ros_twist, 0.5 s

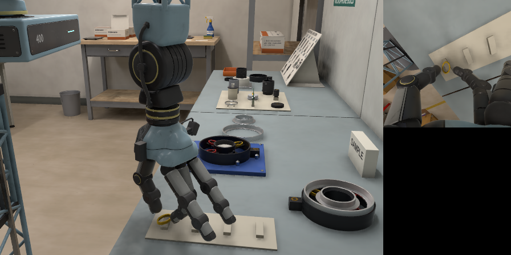R 435 -210 41, 0 0 -100, 78 -63 -1, 28, tips 0 -27 176, 30 125 157, 0 25 178, -30 124 157. Base. Camera 489 -826 413, 0 95 -32, 100 0 -1

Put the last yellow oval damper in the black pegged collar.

twist: {linear: {x: 0.001, y: 0.000, z: -0.025}, angular: {x: 0.00, y: 0.00, z: 0.02}}
gripper: {position: 0.028}
thumb: {thumb_x: 0.000, thumb_y: 0.000, thumb_z: 0.000}
index: {index_x: 0.000, index_y: 0.000, index_z: 0.000}
middle: {middle_x: 0.000, middle_y: 0.000, middle_z: 0.000}
ring: {ring_x: 0.000, ring_y: 0.000, ring_z: 0.000}
cmd_vel: {linear: {x: 0.000, y: 0.000}, angular: {z: 0.000}}
